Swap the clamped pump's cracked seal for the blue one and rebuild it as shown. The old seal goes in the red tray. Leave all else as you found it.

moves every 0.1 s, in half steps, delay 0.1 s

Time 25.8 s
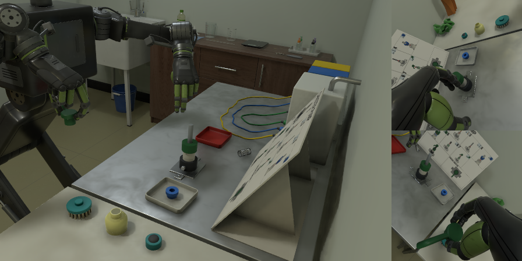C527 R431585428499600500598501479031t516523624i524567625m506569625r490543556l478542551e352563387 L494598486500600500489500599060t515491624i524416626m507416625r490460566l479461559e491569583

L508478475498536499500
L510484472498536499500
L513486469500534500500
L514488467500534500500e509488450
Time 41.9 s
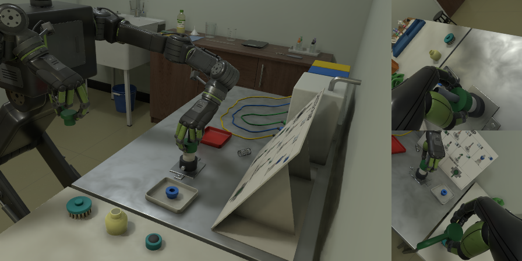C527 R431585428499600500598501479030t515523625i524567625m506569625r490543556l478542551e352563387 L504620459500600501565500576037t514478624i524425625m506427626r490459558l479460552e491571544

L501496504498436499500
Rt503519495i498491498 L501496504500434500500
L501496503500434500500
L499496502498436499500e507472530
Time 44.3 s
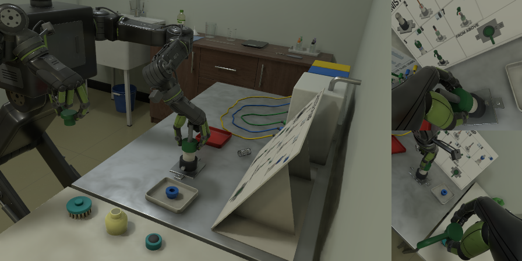C527 R431585428499600500598501479031t516523624i523568626m506569625r490543556l478542551e352564387 L504620460500600500400500500038t515480624i524427625m506429625r490457555l478458550e489563536

L502494501500432500500
L501494503500430500500e472504440
L501496503500430500500e470494441
L501496503500434500500e469490443
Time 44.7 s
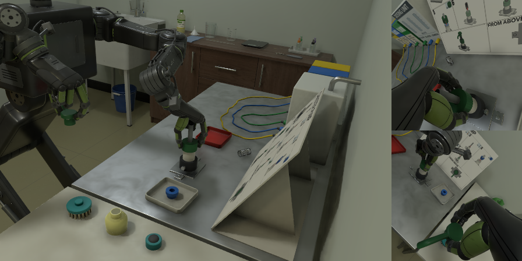C527 R431585428499600500598501479031t516523624i523568626m506569625r490543556l478542551e352563387 L504619459499600500417499445038t513481624i523428626m505429625r490457555l478458550e483564524

L501496503500446500500
L501494503501460498500t506472492i499511497
L501494503500476500500
hold
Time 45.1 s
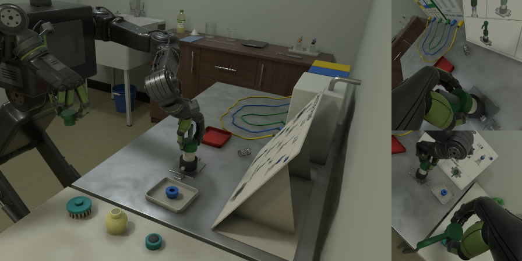C527 R431585428499600500598501479031t516523624i523568626m506569625r490543556l478542551e352563387 L504619459500600500433500426038t513480624i523427625m505428626r490457555l478458550e479565516

hold
Lt504479495i499508498m500509497
Lt501493499i500503499m500503499
Lt500501500i500499500m500499500
Lt500503500i500497500m500497500
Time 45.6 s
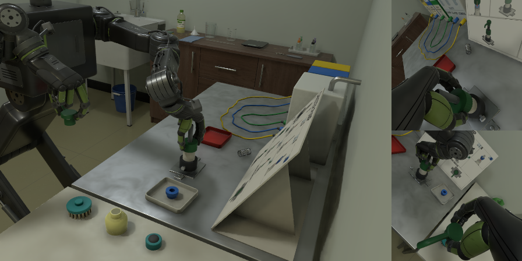C527 R431585428499600500598501479031t516523624i523568626m506569625r490543556l478542551e352563387 L504619459500600500433500425040t513482624i523427625m505428626r490457555l478458550e479565516

Lt500504500i500495500m500495500
L499498504t502508499i500491500m501489499r500501504l501502503
Lt502507500i500494500m501492500l501503504
Lt502503500r500502507l500502504
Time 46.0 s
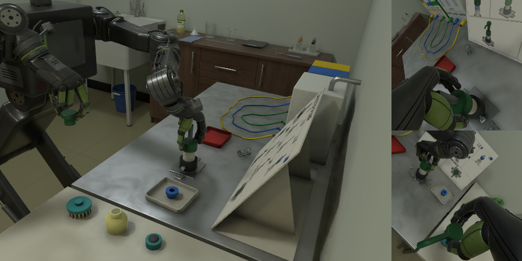C527 R431585428499600500598501479031t516523624i523568626m506569625r490543556l478542551e352563387 L504619459500600500433500426057t514490624i523418625m506417625r490459559l478460554e479564516

Rt500518495 Lr500501504
Ll500500502
Lt500499500m500501500r500500502
Lr500500502l501500502
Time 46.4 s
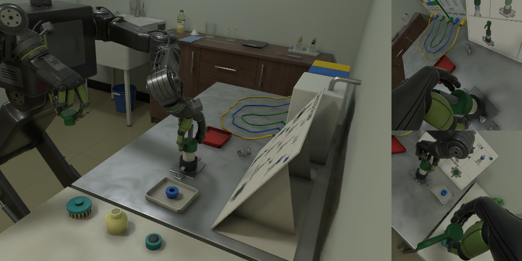C527 R431585428499600500598501479031t514523624i523568626m506570625r490543556l478542551e352563387 L504619460500600500433500426056t515489624i523418625m506417626r490460563l478460556e479565516

Lr500500502
L499498502500502500500r500500502l500500502
L499500502500516500500r500500502l500500502
L499500502500534500500
L501498504498562499500e531482545
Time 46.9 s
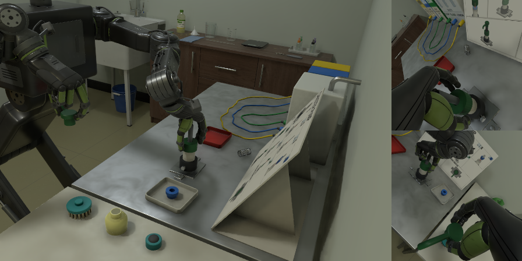C527 R431585428499600500598501479031t514523624i523568626m506570625r490543556l478542551e352563387 L504619459499600500427500432056t515489624i523418625m506418626r490460566l478460559e481564519

L501498504498586499500
L501498504500596500500
L499498504500598500500
L499498504500600500500e529484582
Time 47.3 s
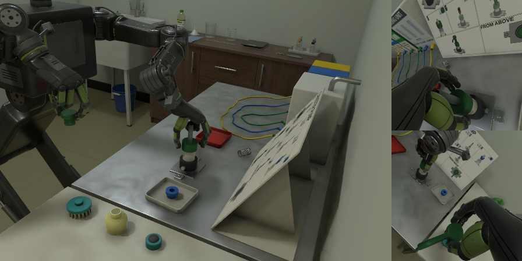C527 R431585428500600500598501479031t514523624i523568626m506570625r490543556l478542551e352564387 L505619460500600500401500490056t515489624i523418625m506418626r490460566l478460559e489561535

L499498502500600500500l501501501
L499496502497598501500
L499498504497596501500e512498570
L499498502499590502500
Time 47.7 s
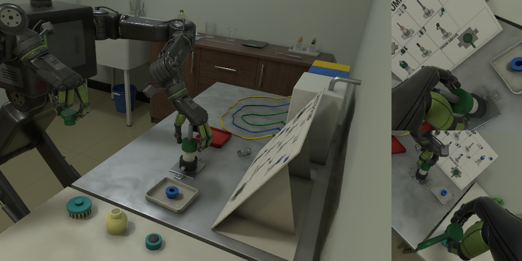C527 R431585428499600500598501479031t514523624i523568626m506570625r490543556l478542551e352563387 L504620460500600501421500561056t515489624i523418625m506418626r490460566l479461560e494559553

L502498501499580502500e505490535
L502498501497574501500
L502496501497570501500
L501500503497568501500
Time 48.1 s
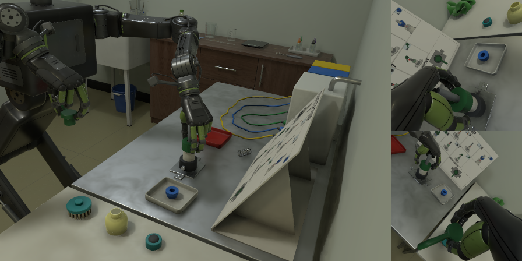C527 R431585428499600500598501479031t514523624i523568626m506570625r490543556l478542551e351563387 L504619460500600501471499596056t515489624i523418625m506418626r490460566l479461560e494558558

Rt502518496m500492497 L501498503498570499500
L499496502500572500500e494558475
L500496500500574500500e489570458
L499500502500584500500
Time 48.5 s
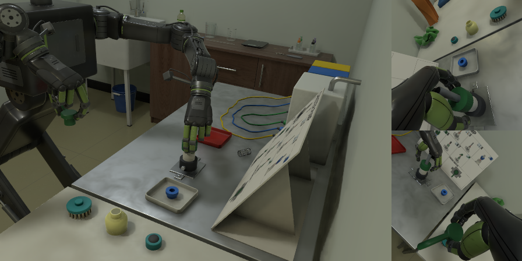C527 R431585428499600500598501479031t515523624i523568626m506569625r490543556l478542551e351563387 L504619460500600501523500597056t515489624i523418625m506418626r490460566l479461560e493570553

L499500504500592500500
L497498501498578499500
L497502501499552497500
L499500504501526498500
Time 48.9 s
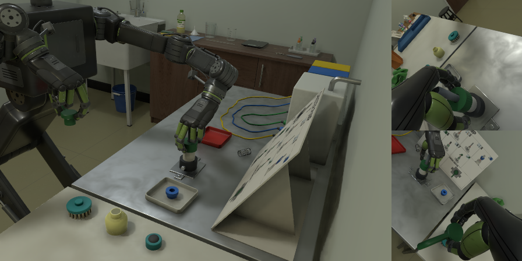C527 R431585428499600500598501479031t515523624i523568626m506569625r490543556l478542551e352563387 L504620459500600499576500565056t515489624i523418625m506418626r490460566l479461560e489571538

L501498504
L501498503500502500500
hold
hold
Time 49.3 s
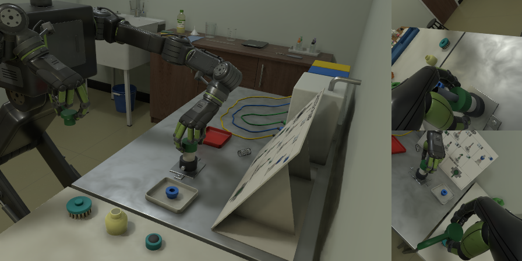C527 R431585428499600500598501479031t515523624i523568626m506569625r490543556l478542551e352563387 L504620460500600500579500562056t515489624i523418625m506418626r490460566l479461560e488571535

Lt500496500i500504500m500504499
Lt500495500i500505500m500505499
Lt500495500i500505500m500505500
L499498504t500495500i500505500m500504500
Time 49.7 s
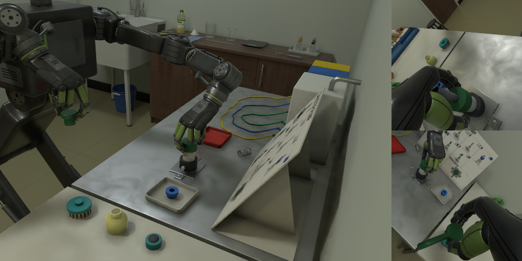C527 R431585428499600500598501479031t515523624i523568626m506569625r490543556l478542551e352563387 L504620459500600500579500562049t515485624i523422625m506422625r490460566l479461560e488571535

Lt500496500i500501500m500504500
Lt500496500i500499500m500505500
Lt500496500m500499500
Lt500496500
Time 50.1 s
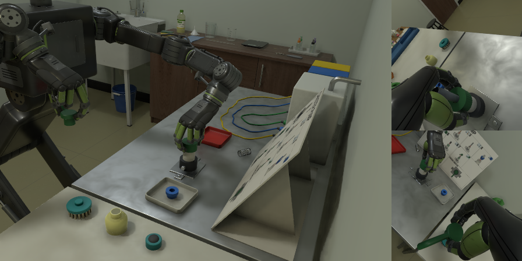C527 R431585428499600500598501479031t515523624i523568626m506569625r490543556l478542551e352563387 L504620459500600500579500562042t515480624i524422625m506424625r490460566l479461560e488571536

Lt500494499i500504500m500504499r500500499l500499499
Lt501486497i499509499m500511498r500500497l500500498
Lt502477494i499514498m500516496l501500497
Lr500500497l501500497
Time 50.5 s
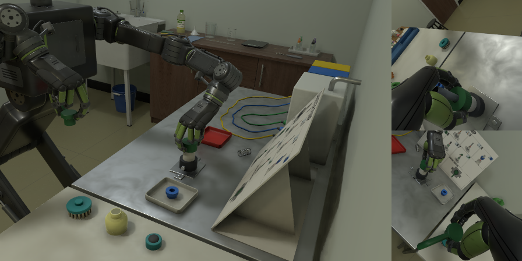C527 R431585428499600500598501479031t515523624i523568626m506569625r490543556l478542551e352563387 L504620459500600500579500562038t515478624i524425625m506426625r490460564l479461557e488571536

Li499513498r500500497
Lt501483496i499509498m500511497r500500497l501500497
Lr500500497l500500498
Lr500500497l500500498
Rt503518496 L499496504501488498500r500499497l500500498
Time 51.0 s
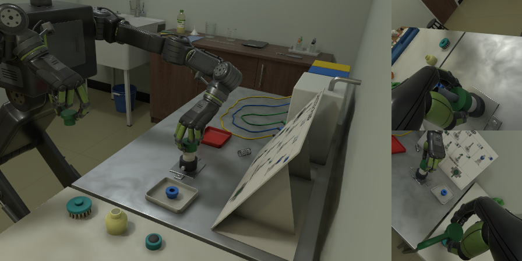C527 R431585428499600500598501479031t515523624i523568626m506569625r490543556l478542551e352563387 L504620459500600500579500562038t515479624i524425625m506426625r490460560l479461554e488571536

L499494504500472500500
L499494504500452500500t501482496r500499498l500499498
L499494502500436500500t502479495i498511499m500513497e515502567
L499494504498430499500t503476494i498512498m500514496r500499499l500499499
